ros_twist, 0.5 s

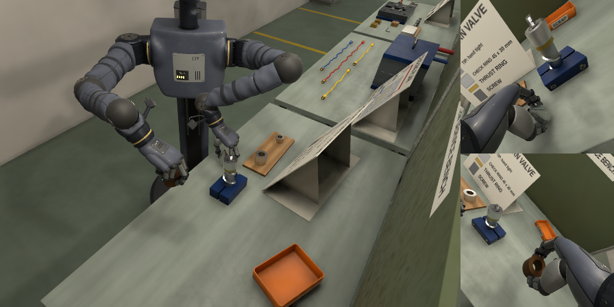R 666 -23 203, 0 0 -100, 34 94 0, 34, tips 15 21 124, 24 71 125, 7 70 125, -10 43 56, -22 42 51. L 398 143 32, 0 0 -100, -58 -81 0, 29, tips 15 -23 124, 24 -67 126, 5 -66 125, -10 -42 57, -22 -41 51. Base. Camera 1279 80 838, -75 7 -66, 5 100 5

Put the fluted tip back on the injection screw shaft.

right_twist: {linear: {x: 0.000, y: 0.000, z: 0.000}, angular: {x: 0.00, y: 0.00, z: 0.00}}
right_gripper: {position: 0.020}
right_thumb: {thumb_x: 0.003, thumb_y: 0.000, thumb_z: 0.000}
right_index: {index_x: 0.000, index_y: 0.000, index_z: 0.000}
right_middle: {middle_x: 0.000, middle_y: 0.000, middle_z: 0.000}
right_ring: {ring_x: 0.000, ring_y: 0.000, ring_z: 0.000}
right_little: {little_x: 0.000, little_y: 0.000, little_z: 0.000}
left_twist: {linear: {x: 0.071, y: 0.005, z: 0.171}, angular: {x: 0.01, y: 0.00, z: 0.20}}
left_gripper: {position: 0.014}
left_thumb: {thumb_x: 0.000, thumb_y: 0.000, thumb_z: 0.000}
left_index: {index_x: 0.000, index_y: 0.000, index_z: 0.000}
left_middle: {middle_x: 0.000, middle_y: 0.000, middle_z: 0.000}
left_ring: {ring_x: 0.000, ring_y: -0.002, ring_z: -0.002}
left_little: {little_x: 0.000, little_y: 0.000, little_z: 0.000}
cmd_vel: {linear: {x: 0.000, y: 0.000}, angular: {z: 0.000}}
